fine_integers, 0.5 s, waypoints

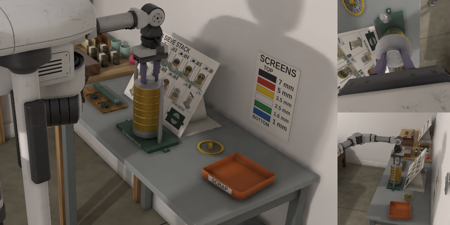R 743 333 224, 0 0 -100, -100 3 0, 39. Base. Camera -233 -1020 959, 55 70 -46, 80 -60 5
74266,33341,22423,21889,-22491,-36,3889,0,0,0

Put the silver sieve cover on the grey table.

74025,32638,30278,21875,-22496,-30,2822,11,24,1
